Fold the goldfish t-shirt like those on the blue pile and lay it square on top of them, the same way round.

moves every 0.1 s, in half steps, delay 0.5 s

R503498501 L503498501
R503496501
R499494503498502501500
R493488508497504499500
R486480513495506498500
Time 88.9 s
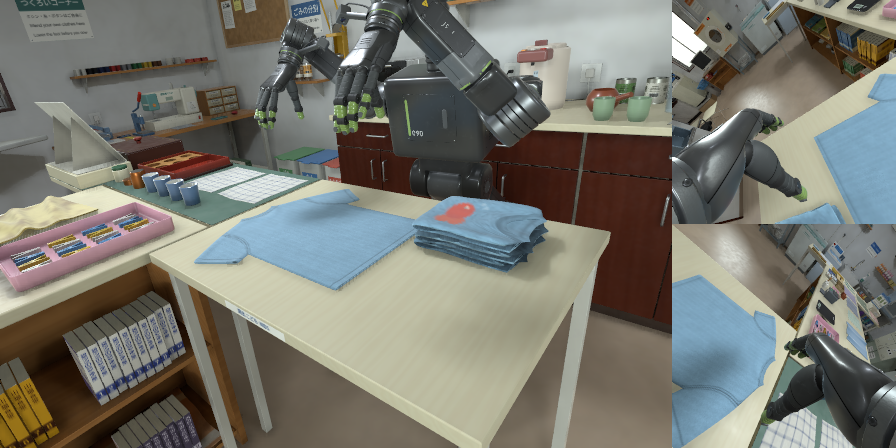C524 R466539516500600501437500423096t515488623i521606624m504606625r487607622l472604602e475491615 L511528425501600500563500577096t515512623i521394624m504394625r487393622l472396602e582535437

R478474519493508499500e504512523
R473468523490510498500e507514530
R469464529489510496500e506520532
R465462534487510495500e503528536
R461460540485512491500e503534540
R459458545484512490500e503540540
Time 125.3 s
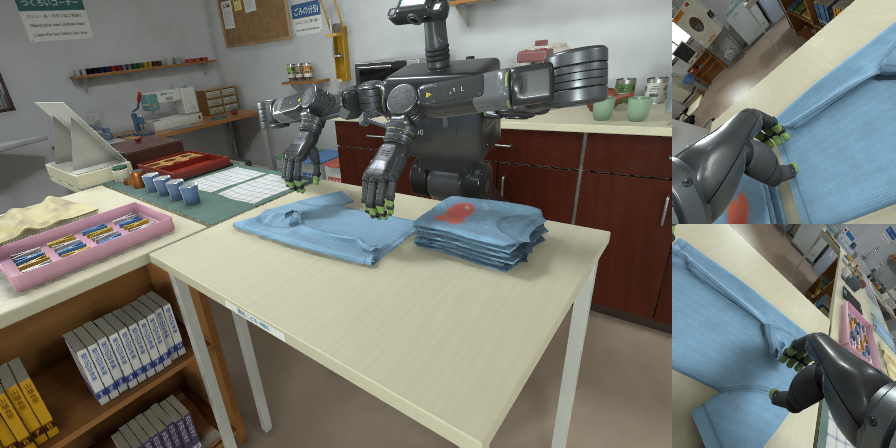C524 R476578504501600502435503424043t515518624i521576625m504576625r488577622l472578610e448544587 L520578451502600501565497576037t515480625i521427626m504427625r488426622l472425610e606522432

R500498500 L503498501500502500500
R488502488499504498500 L501498497500508500500
R471508471503510497500 L500498496498514501500
R458518456505514496500 L498498492498520501500
R451526445506516495500 L498498492501526502500
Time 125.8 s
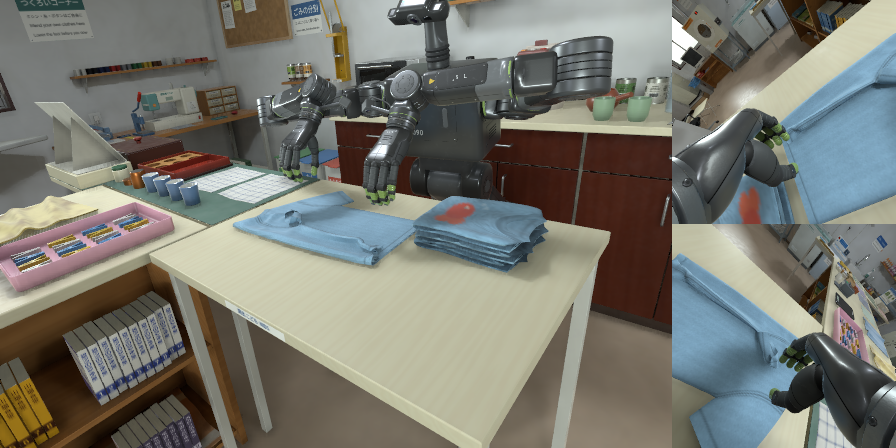C524 R476574503500600501435500424043t515518624i521576625m504576625r488577622l472578610e448542586 L520574451501600500565499576037t515480625i521427626m504427625r488426622l472425610e607520433

R450532439506520495500e501508449 L498498492501530502500
R454538438506524495500 L500498491501530502500e529510496
R464546446505524496500 L500498491500530500500e527506496
R479552459503524497500 L498498490498530501500e521510497
R495544476499522498500 L497498493499530503500e519510498
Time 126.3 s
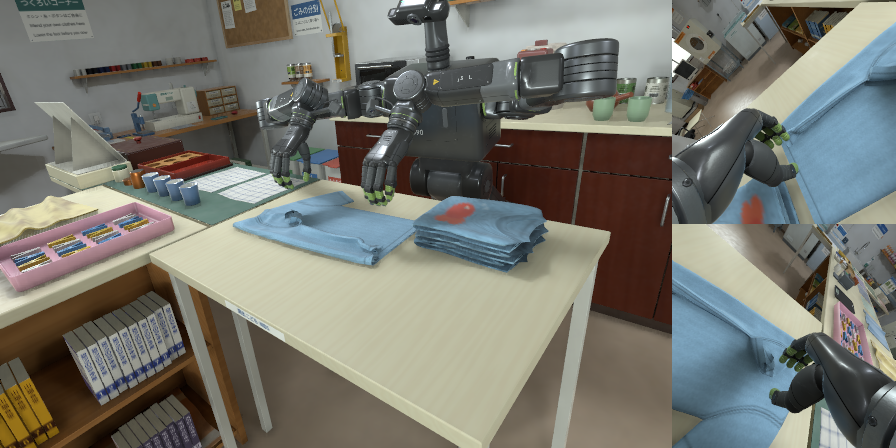C524 R469577496503600503430504429043t515518624i521576625m504576625r488577622l472578610e448544582 L520574450501600499573500568037t515480625i521427626m504427625r488426622l472425610e609521432

R508534490498520501500 L499500494501530502500
R523520498499516503500 L499500494500530500500
R537510503500510500500 L498500492500530500500
R539502504500508500500 L498500492501530502500
R540498506500506500500 L498498492501530502500
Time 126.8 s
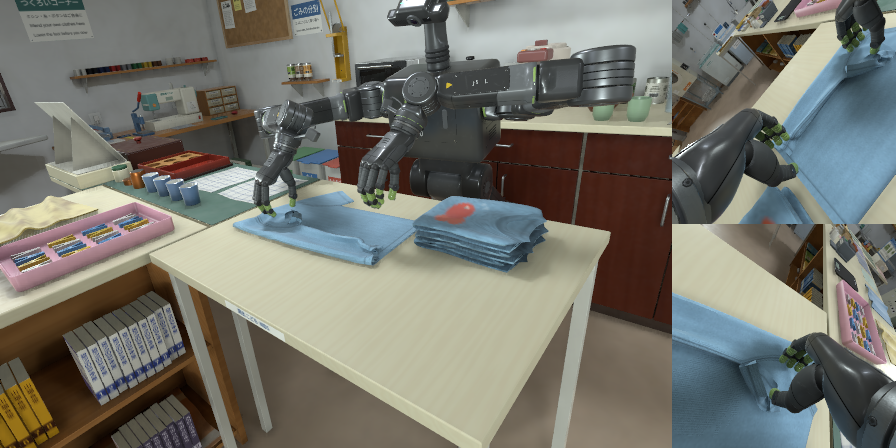C524 R459589482509599507417511445043t515518624i521576625m504576625r488577622l472578610e449548569 L519574448500600499589501545037t515480625i521427626m504427625r488426622l472425610e616524431

R545496506500504500500 L498498492498528501500
R545496506500504500500 L498500495498526501500
R544498504500504500500 L498498496501522502500
R544500504500504500500e506498475 L500498496501516502500
R544500504500504500500e507486473 L501498497500508500500
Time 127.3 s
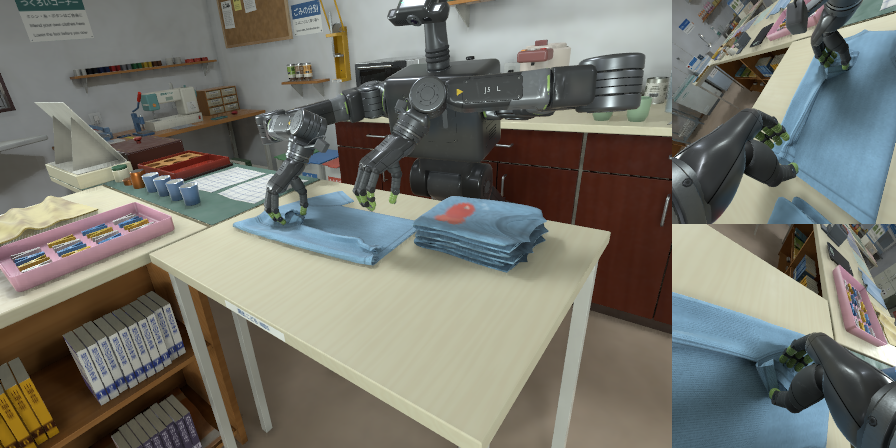C524 R466593482509599505411511455043t515518624i521576625m504576625r488577622l472578610e450551563 L518575445499600500598501519037t515480625i521427626m504427625r488426622l472425610e620527431

R544498504500506500500e507476473
R542496505e507470473
R538494507500504500500e508468474
R533482509501504502500e506462480
R523466512499506503500e505450487
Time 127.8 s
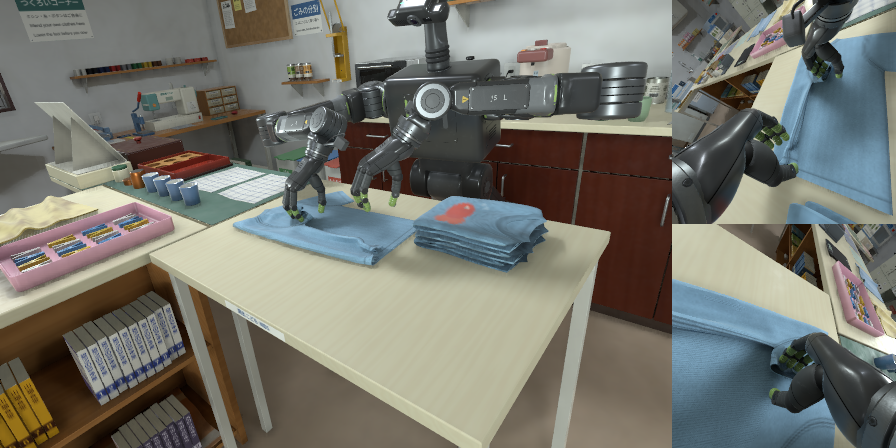C524 R478593483509599505409511459043t515518624i521576625m504576625r488577622l472578610e452551558 L518575444498600500600502499037t515480625i521427626m504427625r488426622l472425610e620530430

R507454521498504505500e500434504
R486448528497504508500e496424524
R467450539497504508500e491428548
R455462547497506508500e491436561
R455474545497506508500e489460562
